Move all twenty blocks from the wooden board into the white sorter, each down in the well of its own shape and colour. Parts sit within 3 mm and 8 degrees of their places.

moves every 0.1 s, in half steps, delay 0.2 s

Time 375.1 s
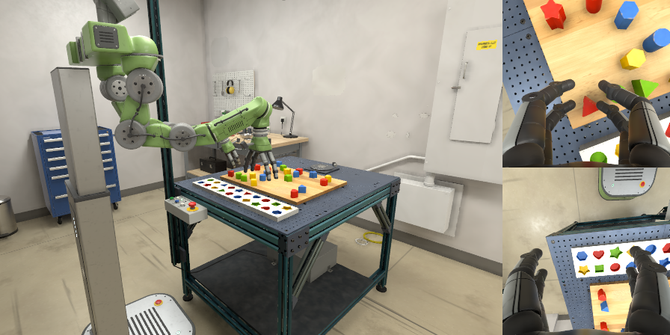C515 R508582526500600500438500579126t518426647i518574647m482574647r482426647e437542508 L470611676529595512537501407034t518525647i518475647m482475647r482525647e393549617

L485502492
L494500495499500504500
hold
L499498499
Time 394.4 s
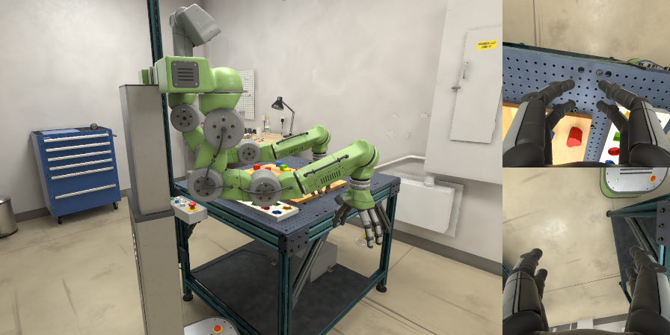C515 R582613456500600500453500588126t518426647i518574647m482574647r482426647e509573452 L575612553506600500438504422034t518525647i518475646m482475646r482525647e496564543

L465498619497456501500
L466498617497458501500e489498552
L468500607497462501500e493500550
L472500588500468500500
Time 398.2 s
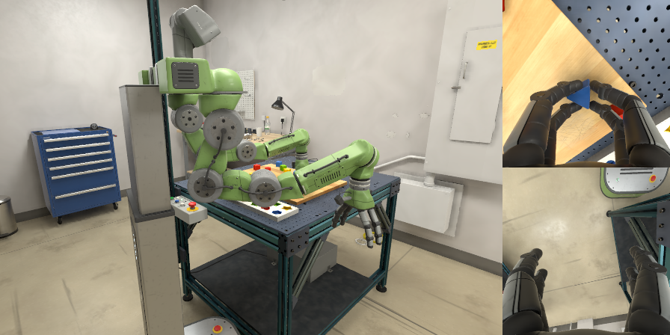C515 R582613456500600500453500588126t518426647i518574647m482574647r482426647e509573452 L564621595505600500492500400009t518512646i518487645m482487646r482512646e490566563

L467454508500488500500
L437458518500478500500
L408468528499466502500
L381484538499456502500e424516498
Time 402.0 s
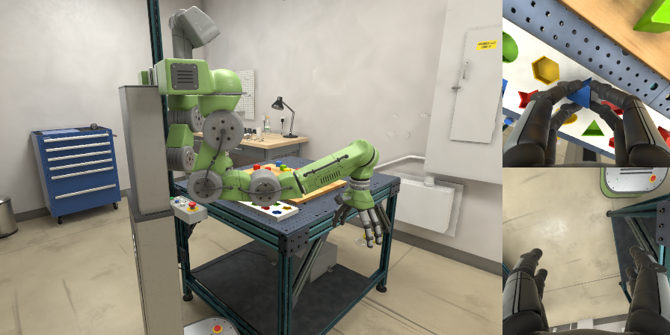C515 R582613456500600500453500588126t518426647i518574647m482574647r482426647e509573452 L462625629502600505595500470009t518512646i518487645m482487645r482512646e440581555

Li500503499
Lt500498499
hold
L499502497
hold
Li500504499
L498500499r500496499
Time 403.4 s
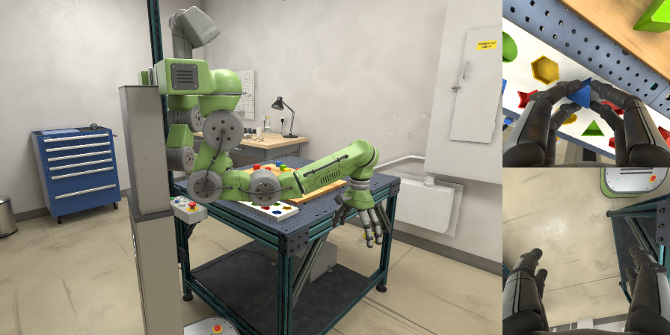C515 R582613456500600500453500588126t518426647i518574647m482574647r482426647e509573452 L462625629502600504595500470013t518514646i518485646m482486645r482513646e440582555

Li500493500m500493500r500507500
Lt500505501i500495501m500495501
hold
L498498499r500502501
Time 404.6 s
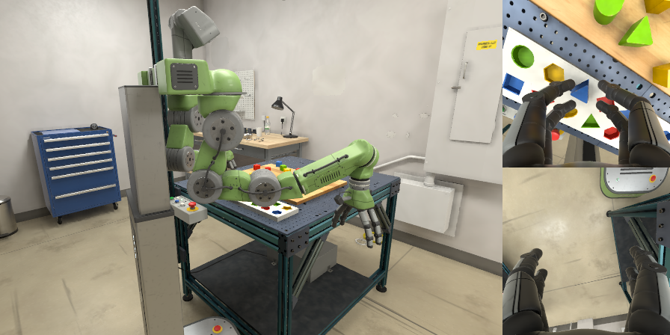C515 R582613456500600500453500588126t518426647i518574647m482574647r482426647e509573452 L465614634503600508595500470037t518527647i518474647m482474646r482526647e441577558

L558494613529500492500
L553496598526500492500
L537498570522500495500
L521500543516500496500
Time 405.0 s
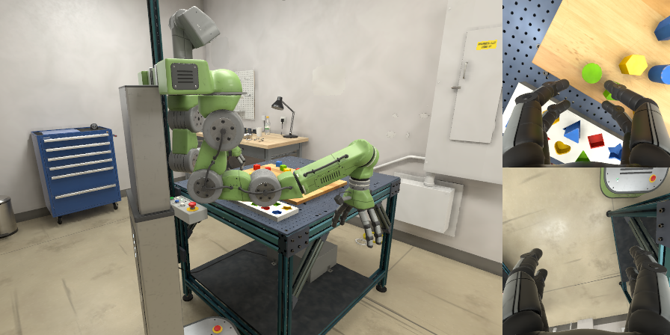C515 R582613457500600500453500588126t518426647i518574647m482574647r482426647e509573452 L476612656507597524595500470052t518534647i518466647m482466646r482534647e446577571

L510502518509500496500
L502500504
hold
hold
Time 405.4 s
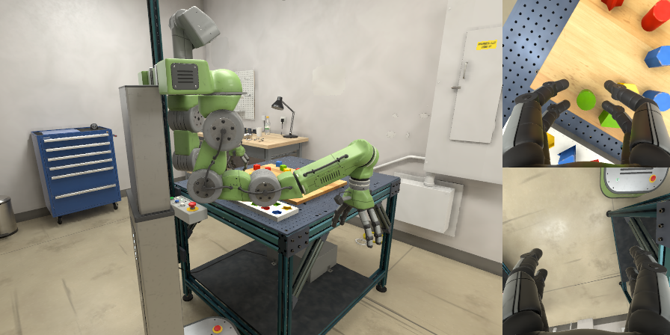C515 R582613456500600500453500588126t518426647i518574647m482574647r482426647e509573452 L481612665510594532595500470052t518534647i518466647m482466646r482534647e449578576

hold
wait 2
L498510499
L498520499
L499526497
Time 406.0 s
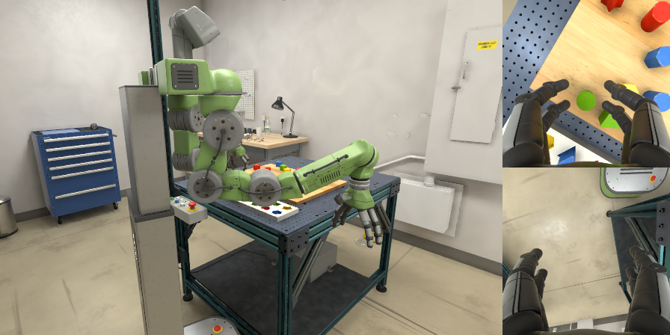C515 R582613457500600500453500588126t518426647i518574647m482574647r482426647e509573452 L481612665510594533595500470052t518534647i518466647m482466646r482534647e449578576

L499526497
L500520500
L498512499t500496500i500503500m500503500r500497500
L499504497t500491500i500509500m500508500r500491500
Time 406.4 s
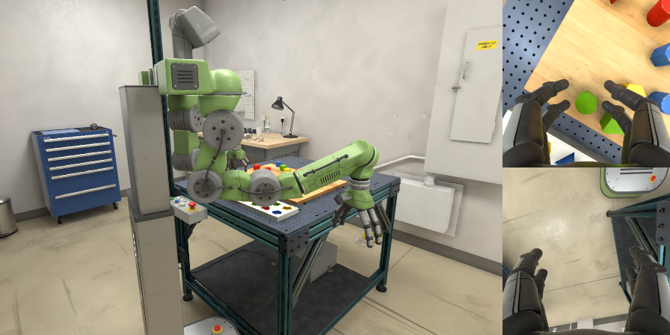C515 R582613457500600500453500588126t518426647i518574647m482574647r482426647e509573452 L481618665510594533595500470052t518534647i518466647m482466646r482534647e449580575

L499502497t500487500i500512500m500512500r500488500
Lt500487500i500513500m500512500r500487500
Lt500488500i500513500m500512500r500487500
Lt500499499i500502499m500504499r500495498
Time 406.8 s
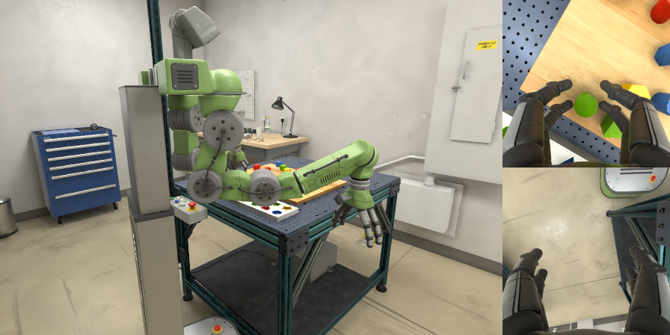C515 R582613457500600500453500588126t518426647i518574647m482574647r482426647e509573452 L481620665510594533596500470036t518525647i518473647m482473647r482527647e448581575

Lt500499498i500504497m500509497r500490496
Lt500496496i500508495m500515494r500484493
Lt500492496i500511495m500518493r500482493
Li500508497m500517494
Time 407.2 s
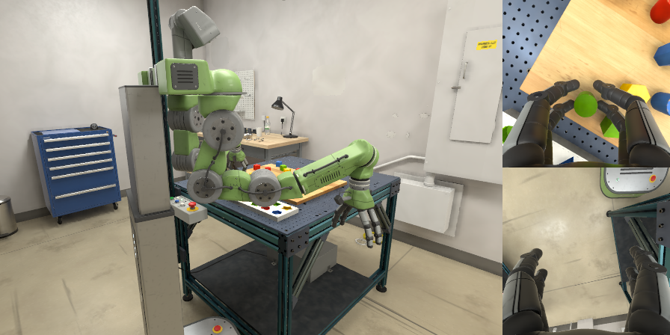C515 R582613456500600500453500588126t518426647i518574647m482574647r482426647e509573452 L481620665510594533595500470019t518518646i518482646m482475647r482525647e448581575

Lt500498499i500503499
hold
hold
L498496499
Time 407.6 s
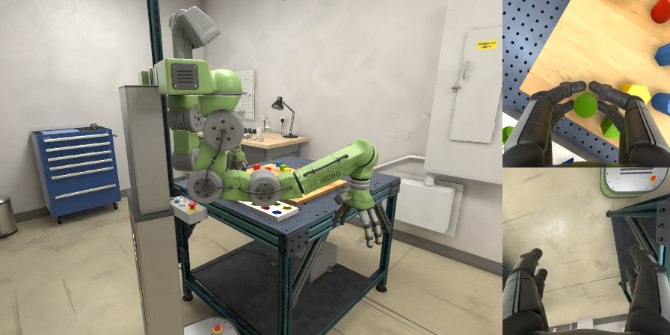C515 R582613456500600500453500588126t518426647i518574647m482574647r482426647e509573452 L481620665510594533595500470002t518511642i518492641m482475646r482524646e448581575

hold
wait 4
L499486497
L497474498
L486462496
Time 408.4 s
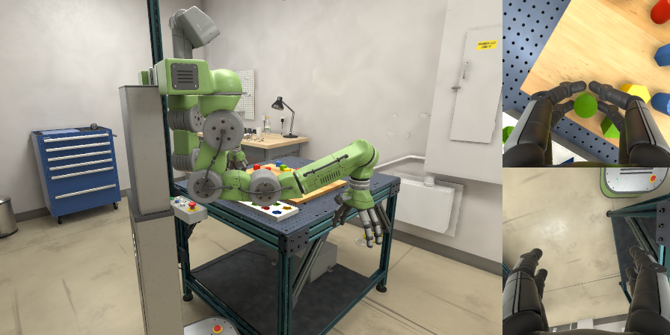C515 R582613457500600500453500588126t518426647i518574647m482574647r482426647e509573452 L481619665510594533595500470002t518511642i518492641m482475646r482524646e449581575

L469456493500498500500
L442458488
L412468484
L386484480
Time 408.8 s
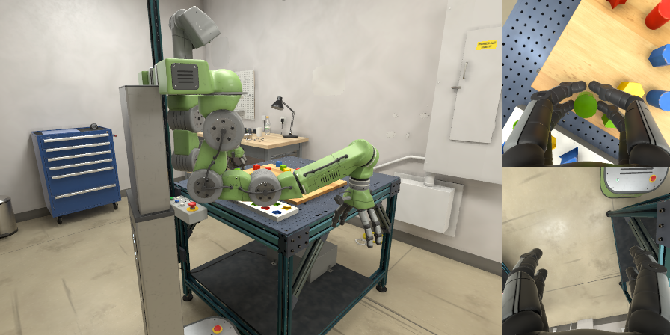C515 R582613457500600500453500588126t518426647i518574647m482574647r482426647e509573452 L477611664510594533596500471002t518511642i518492641m482475646r482524646e446578574

L374500477
L380512478
L398518480
L427518486
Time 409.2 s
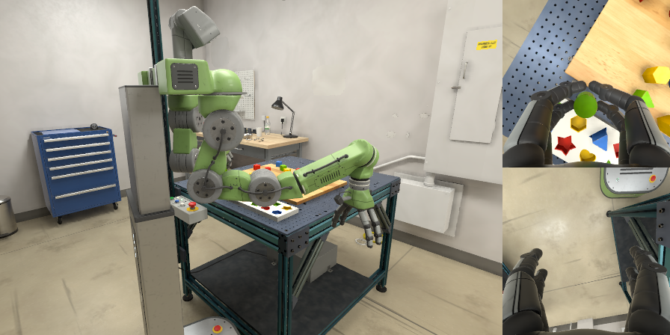C515 R582613456500600500453500588126t518426647i518574647m482574647r482426647e509573452 L456609661510594533596500471002t518511642i518492641m482475646r482524646e439579569

L456514492
L480506495
hold
hold
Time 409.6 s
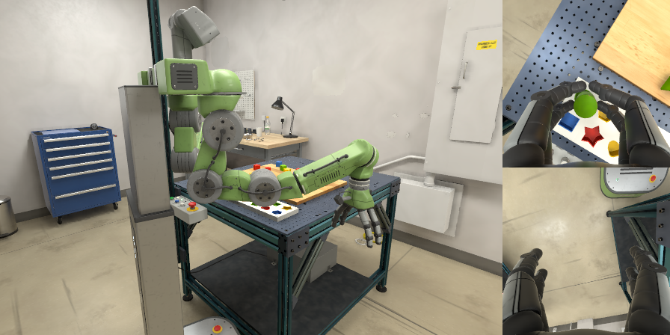C515 R582613456500600500453500588126t518426647i518574647m482574647r482426647e509573452 L439613658510594533596500471002t518511642i518492641m482475646r482524646e434582565

hold
hold
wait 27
L500510500
L500520500500502500500
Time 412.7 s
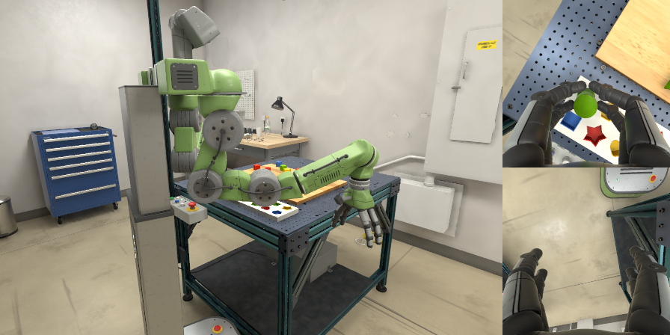C515 R582613457500600500453500588126t518426647i518574647m482574647r482426647e509573452 L439613658510594533596500471002t518511642i518492641m482475646r482524646e434581565

L500526500
L498526499
L498524499
L498520499r500483495
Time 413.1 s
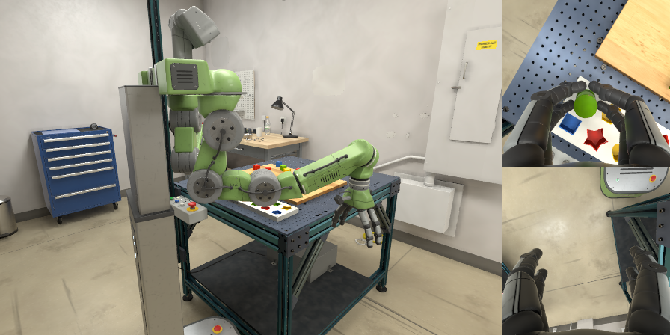C515 R582613457500600500453500588126t518426647i518574647m482574647r482426647e509573452 L439616658510594533595500470002t518511642i518492641m482475646r482524646e434583565

L498516499t500504502i500496502m500513496r500487496
L499514497t500510503i500488504m500505499r500495499
L499512497t500513504i500484505m500501500r500501500
L499508497t500510502i500486503m500500501r500501500
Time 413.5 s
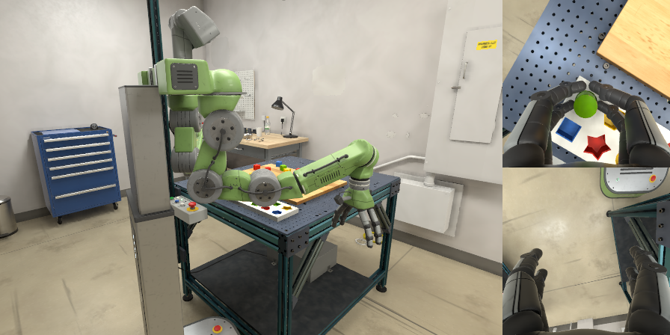C515 R582613457500600500453500588126t518426647i518574647m482574647r482426647e509573452 L439621658510594533595500470007t518513644i518490642m482475647r482524646e434585564

L498502499m500501500
hold
hold
Lm500501499
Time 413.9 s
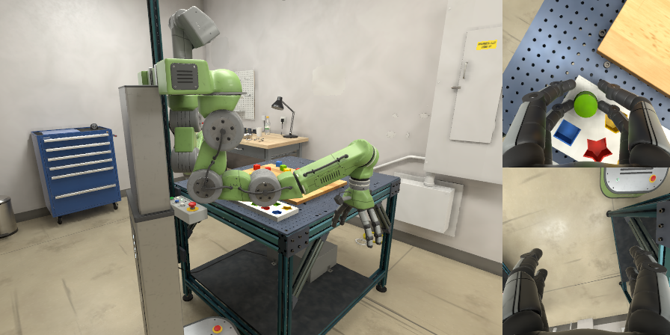C515 R582613457500600500453500588126t518426647i518574647m482574647r482426647e509573452 L439623658510594533595500470033t518524646i518476646m482474647r482526647e434586563

Lt500504500i500497500m500498499r500502500
Lt500508500i500493500m500493499r500507499
Lm500492499r500508499
Lm500495500r500505500
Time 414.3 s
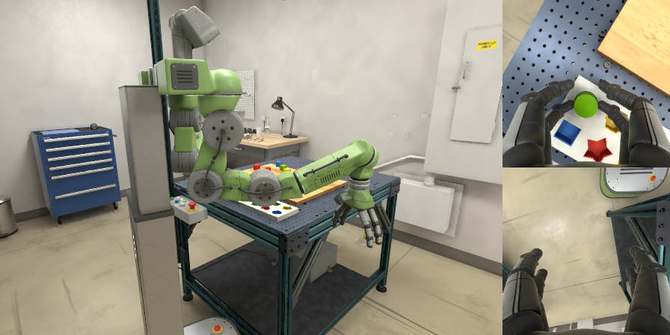C515 R582613457500600500453500588126t518426647i518574647m482574647r482426647e509573452 L439623658510594533595500470036t518526646i518474646m482473647r482527647e434586564

Li500498500
L499488497
L499476497r500499500
L503460499
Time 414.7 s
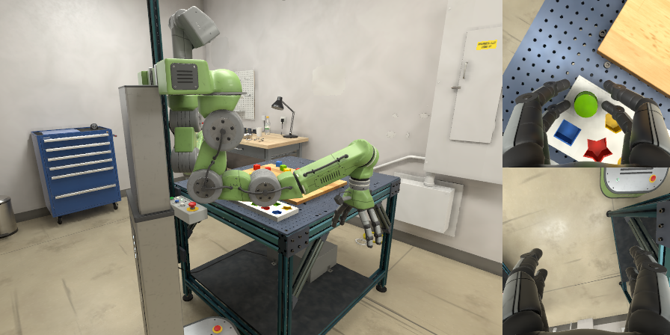C515 R582613457500600500453500588126t518426647i518574647m482574647r482426647e509573452 L439623658510594533595500470049t518533646i518468646m482467646r482534646e434586564

L509452501498502499500
L527454505498504499500
L550462510500508500500
L579478516500512500500
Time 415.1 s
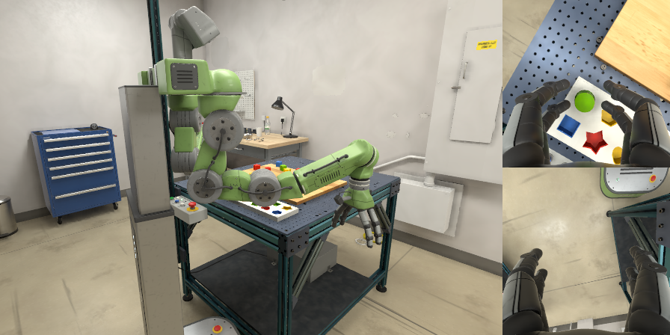C515 R582613456500600500453500588126t518426647i518574647m482574647r482426647e509573452 L440616658510594533595500470049t518533646i518467646m482467646r482533646e434582565

L602490520500514500500
L617498522501518498500
L622498523501518498500e540492538
Re500500500 L624498524501518498500e547492543
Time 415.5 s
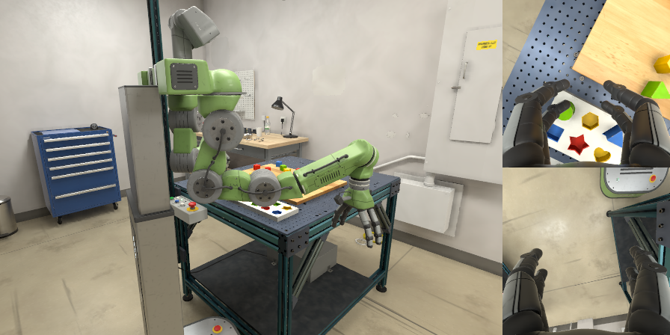C515 R582613456500600500453500588126t518426647i518574647m482574647r482426647e509573452 L456611661513594531593500462050t518533646i518467646m482467646r482533646e439579570

L624498524501518498500
L624498524501518498500
L624498524501520498500
L624496524501520498500
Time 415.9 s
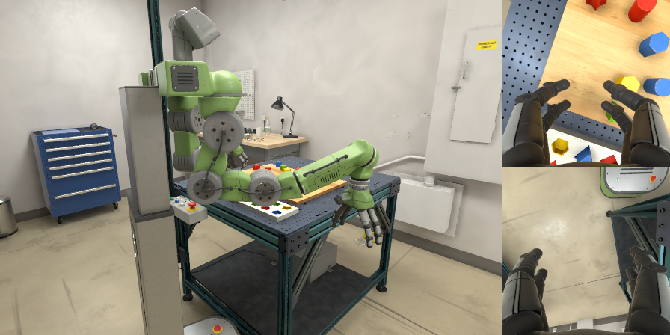C515 R582613457500600500453500588126t518426647i518574647m482574647r482426647e509573452 L486611667517594529586500449050t518533646i518467646m482467646r482533646e452574581

L622496523501518498500
L608498519503516499500
L590500517504514498500
L563502512502510497500
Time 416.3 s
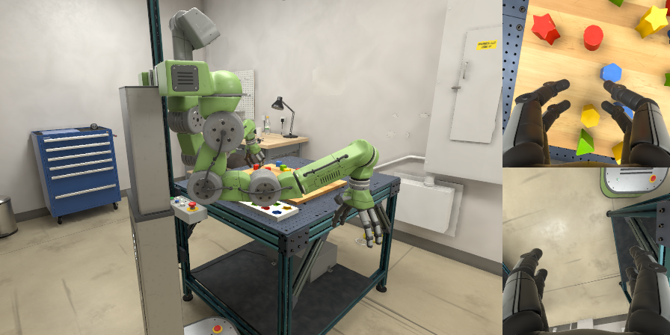C515 R582613457500600500453500588126t518426647i518574647m482574647r482426647e509573452 L510611672520595526579500439050t518533646i518467646m482467646r482533646e462568589

L538504507502506497500
L515502502
L503500499
hold
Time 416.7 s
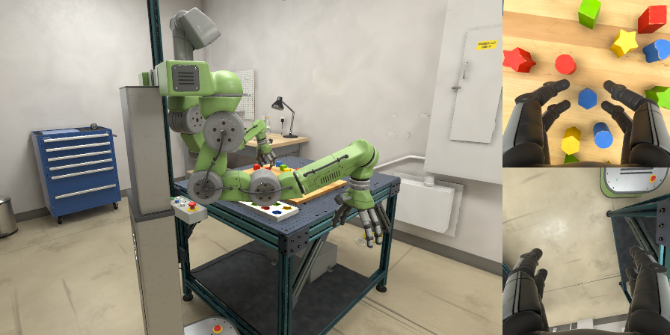C515 R582613457500600500453500588126t518426647i518574647m482574647r482426647e508573452 L525612675523594525574499433050t518533646i518467646m482467646r482533646e470562594

hold
hold
hold
hold
L497510498
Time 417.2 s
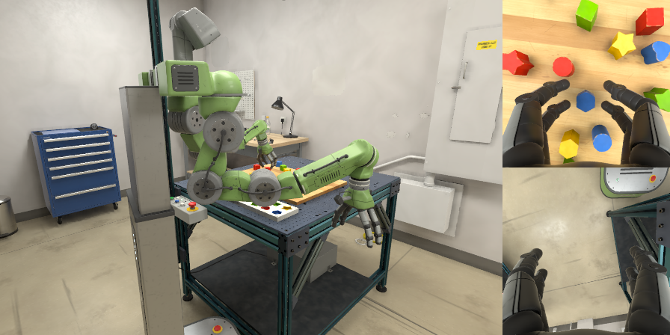C515 R582613457500600500453500588126t518426647i518574647m482574647r482426647e509573452 L525612675523594525574499433050t518533646i518467646m482467646r482533646e470563594

L497522498
L498528496499500502500
L498524496
L499518497
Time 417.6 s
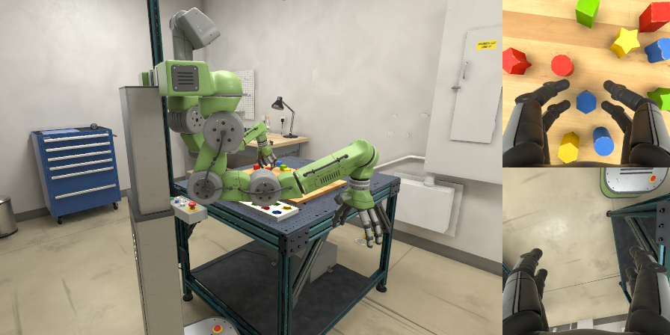C515 R582613456500600500453500588126t518426647i518574647m482574647r482426647e509573452 L525616675523594525574500433050t518533646i518467646m482467646r482533646e470564594

L498512499t500498500i500503500m500502500r500497500
L498504499t500492500i500508500m500508500r500492500
L497502498t500489500i500512500m500511500r500488500
Lt500489500i500512500m500511500r500488500
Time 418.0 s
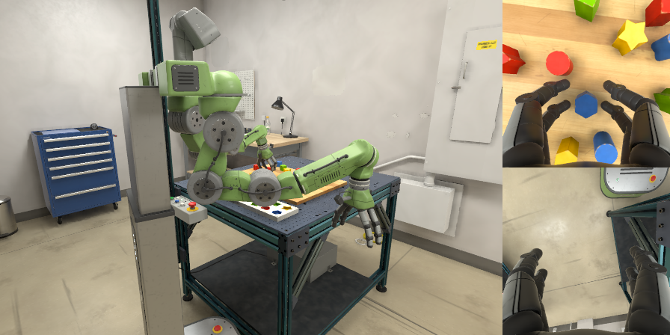C515 R582613457500600500453500588126t518426647i518574647m482574647r482426647e509573452 L525619675523594525574500433047t518532646i518469646m482468646r482532646e470565594

L499498497t500489500i500512500m500511500r500488500
Lt500501500i500501499m500502499r500497499
Lt500500499i500503498m500508497r500492497
Lt500496497i500508496m500514495r500486494
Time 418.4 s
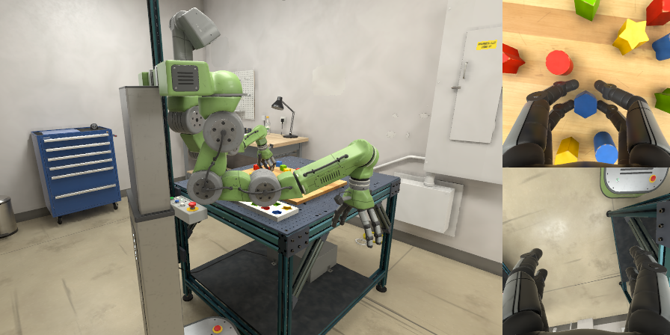C515 R582613456500600500453500588126t518426647i518574647m482574647r482426647e509573452 L525620675523594525574500433019t518518646i518483647m482475648r482523648e470566594

Lt500492496i500512495m500518494r500483493
Lt500494498r500483494
Li500504499
Lr500484495
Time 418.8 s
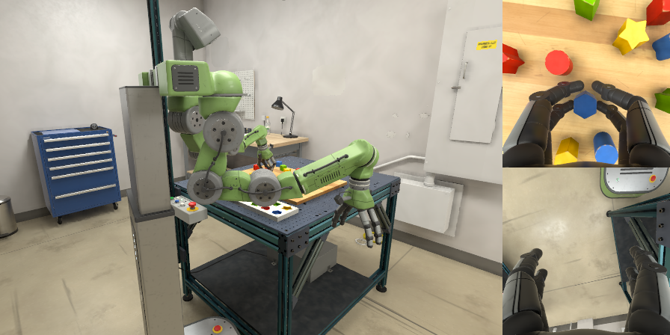C515 R582613457500600500453500588126t518426647i518574647m482574647r482426647e509573452 L525620675523594525574500433005t518513643i518492641m482475646r482522646e470566594

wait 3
L498496499
L498488499
L499476495
L502462485502502501500
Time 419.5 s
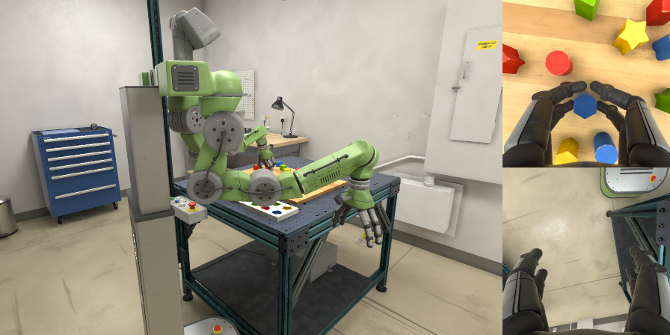C515 R582613457500600500453500588126t518426647i518574647m482574647r482426647e509573452 L525620675523594525574500433004t518512643i518493642m482475646r482523646e470566594

L507454469500504500500
L515454441500508500500
L522464415500510500500
L525482389500514500500
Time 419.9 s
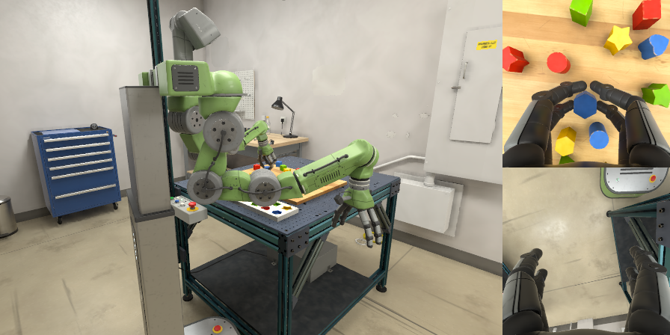C515 R582613457500600500453500588126t518426647i518574647m482574647r482426647e509573452 L527611669524594525572500431004t518512643i518493642m482475646r482523646e469565590

L528494374500516500500
L526500366497516501500
L523500366497518501500
L518500366497518501500m500517495
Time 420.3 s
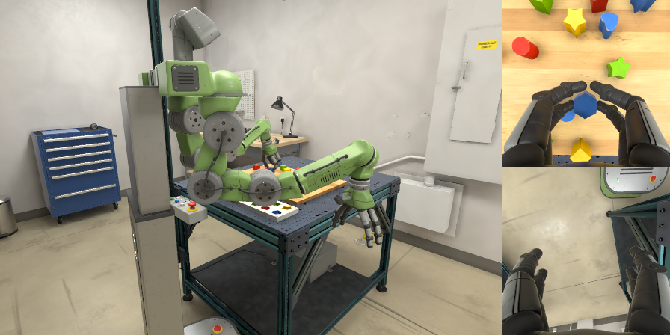C515 R582613456500600500453500588126t518426647i518574647m482574647r482426647e509573452 L532608647526594524566501425004t518512643i518493642m482475646r482523646e467570578

L516500367497518501500
L511500366497518501500
L510502365497518501500
L505502365497516501500
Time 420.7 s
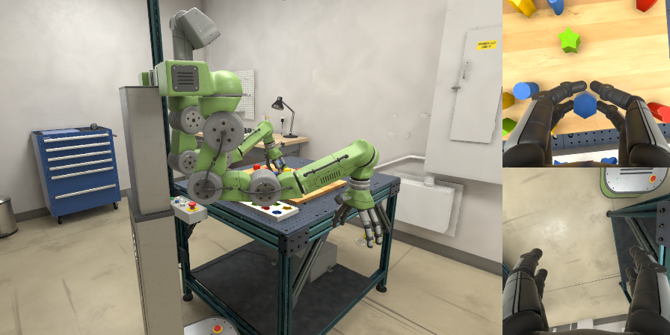C515 R582613456500600500453500588126t518426647i518574647m482574647r482426647e509573452 L536608615529594520554501416004t518512643i518493642m482475646r482523646e460575558

L502500366497516501500
L497500367497518501500
L493502365497518501500
L491502365497518501500
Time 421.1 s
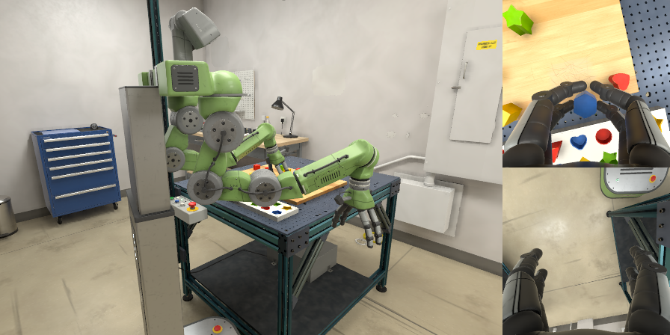C515 R582613456500600500453500588126t518426647i518574647m482574647r482426647e509573452 L537608587531594516544501410004t518512643i518493642m482475646r482523646e452577546

L489502364497518501500
L483504366497518501500
L481508366499518502500
L481514381497516501500
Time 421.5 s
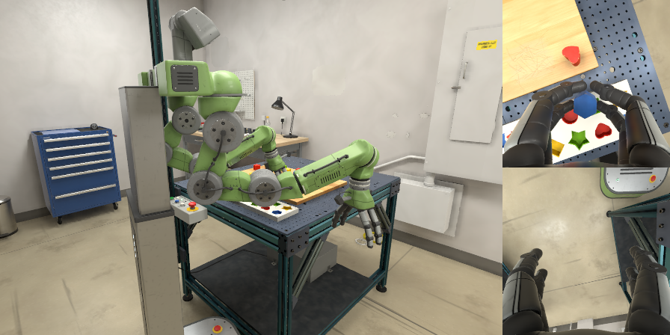C515 R582613456500600500453500588126t518426647i518574647m482574647r482426647e509573452 L534608558533594512532501405004t518512643i518493642m482475646r482523646e443578539

L481520400497512501500
L484520430497508501500
L488516455497506501500
L495508478
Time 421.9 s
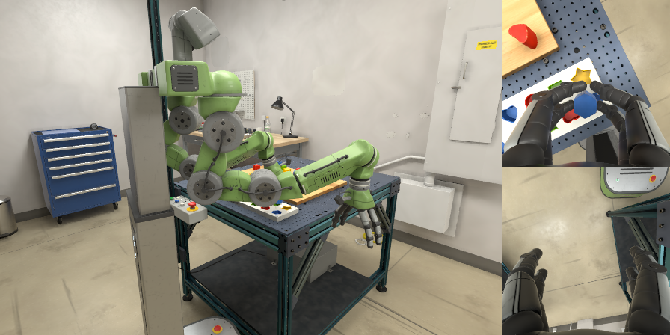C515 R582613456500600500453500588126t518426647i518574647m482574647r482426647e509573452 L531611539534594510524501403004t518512643i518493642m482475646r482523646e438579537

hold
hold
hold
hold
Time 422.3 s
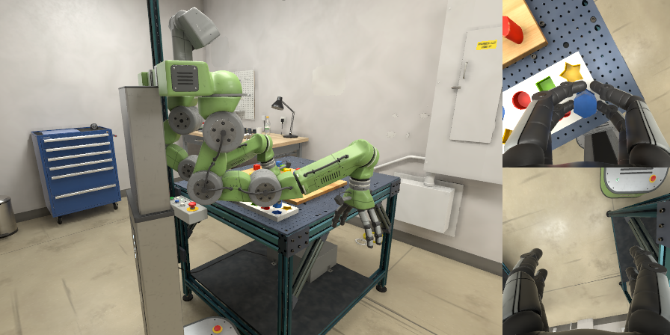C515 R582613456500600500453500588126t518426647i518574647m482574647r482426647e509573452 L531613535534594508522500403004t518512643i518493642m482475646r482523646e437580537

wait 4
L495500501
hold
L497500501
hold
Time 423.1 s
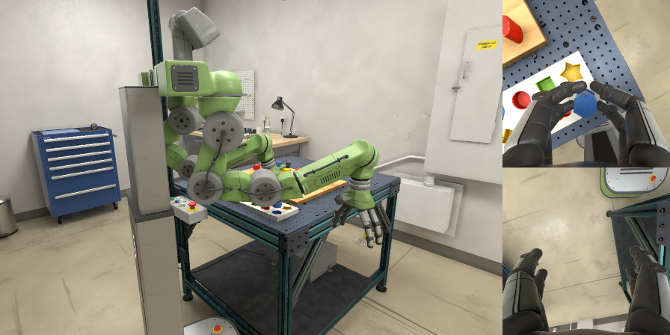C515 R582613456500600500453500588126t518426647i518574647m482574647r482426647e509573452 L530613535534594508522500403004t518512643i518493642m482475646r482523646e437580537

hold
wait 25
L498510499
L497520498e500514500
L497524498
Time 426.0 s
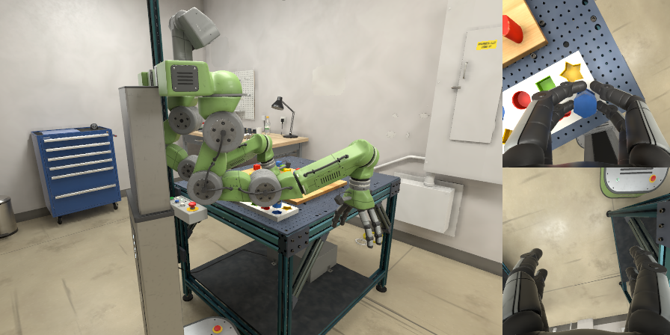C515 R582613456500600500453500588126t518426647i518574647m482574647r482426647e509573452 L530613535534594508522500403004t518512643i518493642m482475646r482523646e437580537

L498524499
L498522499
L498520499
L497516501t500503501i500496501m500513496r500488496
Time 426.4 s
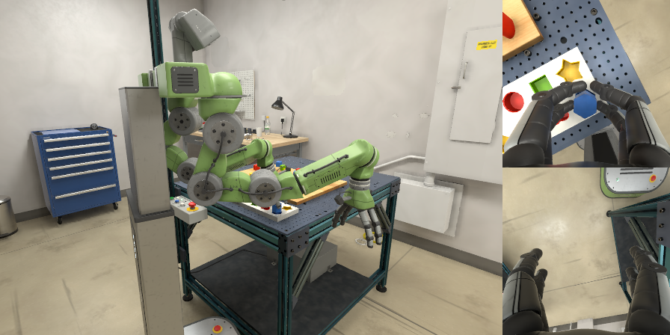C515 R582613456500600500453500588126t518426647i518574647m482574647r482426647e509573452 L530619534533594508522500403004t518512643i518493642m482475646r482523646e436583537

L499514502t500508503i500488504m500506499r500496499
L497512501t500511503i500484504m500501500r500501500
L497508501t500509502i500487503r500502500
L498502499m500501500
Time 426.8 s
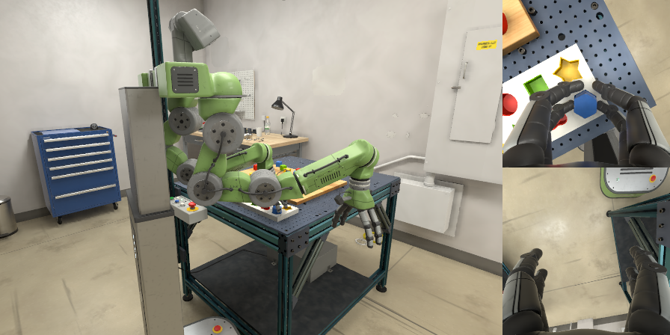C515 R582613456500600500453500588126t518426647i518574647m482574647r482426647e509573452 L530622535534594508522500403016t518518645i518486644m482475647r482524646e435584538

hold
Lr500499500
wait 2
L498490499500502500500
L498476499502506501500m500502499
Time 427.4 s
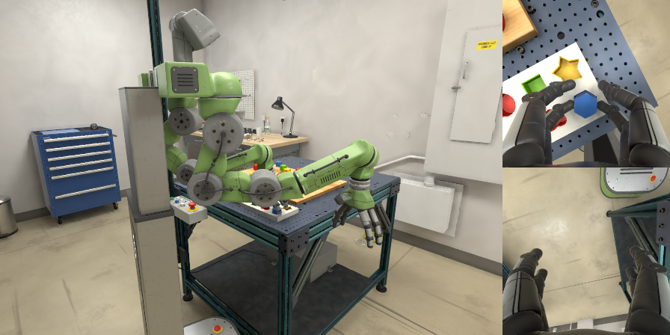C515 R582613456500600500453500588126t518426647i518574647m482574647r482426647e509573452 L530623534534594508522500403032t518524646i518476646m482474647r482525647e435584538

L498462499503518499500
L497452498504532500500t500503500i500496501m500499500r500502500
L496454495507550500500t500509500i500491501m500493500r500508500
L497462493509562501500t500508500m500491500r500509500
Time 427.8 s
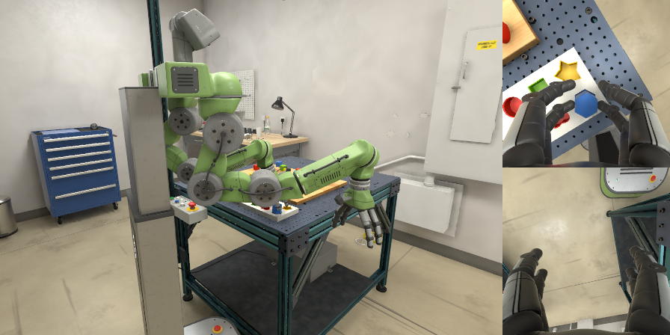C515 R582613456500600500453500588126t518426647i518574647m482574647r482426647e509573452 L530616534534594505509502400034t518525646i518475646m482475646r482526647e436582537

L496482495510564499500m500494500r500506500
L496498495508556498500r500502500
L495508497505540499500
L497508498503526499500r500499500
